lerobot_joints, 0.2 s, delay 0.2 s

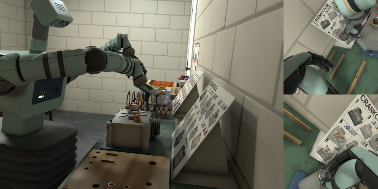R joints 118 2 -84 65 102 -103 131, 497 191 978, 1 0 -100, 99 -15 1, 11, tips 11 27 105, 18 52 105, 3 49 105. L joints -32 93 71 129 125 -90 54, 364 361 1093, 1 0 -100, -98 19 -1, 66, tips 13 0 105, 20 -79 106, 5 -78 105. Torso joints 202. Camera 741 -872 1241, -26 95 -18, 96 28 6
{"right_j1.pos": 118.2, "right_j2.pos": 1.8, "right_j3.pos": -84.4, "right_j4.pos": 65.1, "right_j5.pos": 102.0, "right_j6.pos": -103.0, "right_j7.pos": 131.3, "right_grip.pos": 14, "right_thumb_x.pos": 11.1, "right_thumb_y.pos": 26.7, "right_thumb_z.pos": 104.7, "right_index_x.pos": 17.6, "right_index_y.pos": 51.9, "right_index_z.pos": 105.4, "right_middle_x.pos": 2.7, "right_middle_y.pos": 49.1, "right_middle_z.pos": 105.4, "left_j1.pos": -31.8, "left_j2.pos": 93.3, "left_j3.pos": 71.1, "left_j4.pos": 129.1, "left_j5.pos": 125.0, "left_j6.pos": -89.8, "left_j7.pos": 53.6, "left_grip.pos": 82, "left_thumb_x.pos": 12.8, "left_thumb_y.pos": 0.0, "left_thumb_z.pos": 104.7, "left_index_x.pos": 19.9, "left_index_y.pos": -78.8, "left_index_z.pos": 105.7, "left_middle_x.pos": 5.1, "left_middle_y.pos": -78.5, "left_middle_z.pos": 105.1, "t1.pos": 202.0}

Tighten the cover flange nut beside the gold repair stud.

{"right_j1.pos": 112.7, "right_j2.pos": 8.6, "right_j3.pos": -79.9, "right_j4.pos": 74.8, "right_j5.pos": 91.2, "right_j6.pos": -91.8, "right_j7.pos": 109.7, "right_grip.pos": 23, "right_thumb_x.pos": 11.7, "right_thumb_y.pos": 22.6, "right_thumb_z.pos": 104.8, "right_index_x.pos": 17.9, "right_index_y.pos": 56.6, "right_index_z.pos": 105.3, "right_middle_x.pos": 2.7, "right_middle_y.pos": 55.6, "right_middle_z.pos": 105.7, "left_j1.pos": -31.7, "left_j2.pos": 93.6, "left_j3.pos": 71.2, "left_j4.pos": 129.1, "left_j5.pos": 125.0, "left_j6.pos": -89.9, "left_j7.pos": 53.8, "left_grip.pos": 82, "left_thumb_x.pos": 13.0, "left_thumb_y.pos": 0.5, "left_thumb_z.pos": 104.8, "left_index_x.pos": 19.9, "left_index_y.pos": -78.9, "left_index_z.pos": 105.7, "left_middle_x.pos": 5.9, "left_middle_y.pos": -78.6, "left_middle_z.pos": 105.2, "t1.pos": 202.0}
